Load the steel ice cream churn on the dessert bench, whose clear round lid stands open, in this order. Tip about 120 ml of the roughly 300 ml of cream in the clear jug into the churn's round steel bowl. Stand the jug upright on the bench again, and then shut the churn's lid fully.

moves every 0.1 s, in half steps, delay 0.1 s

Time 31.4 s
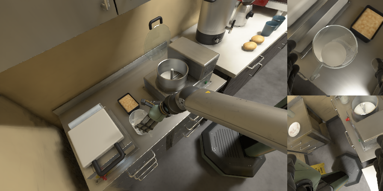C554 R622537413450573453466533588126t500425645i523574647m500574647r477574647e677542493 L483643330438576519530500595123t500571645i523431647m500431646r477431647e566553263

L540416517511494495500
L536426536517490492500
L534432554523488489500
L533440566528486487500
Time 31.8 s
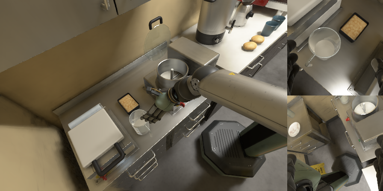C554 R622537413449573454466533588126t500425645i523574647m500574647r477574647e677542493 L491626335440577524524489596123t500571645i523431647m500431646r477431647e569544257

L530442572530486487500
L530444572530486487500
L532444570532486487500
L532446570532486487500
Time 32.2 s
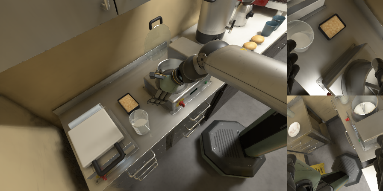C554 R622538413450573453466533588126t500425645i523574647m500574647r477574647e677542493 L497615349444576533514469594123t500571645i523431647m500431646r477431647e569541259

L530448570530486487500e493490525
L530448572530486487500
L532448574532486487500
L532450570532484487500
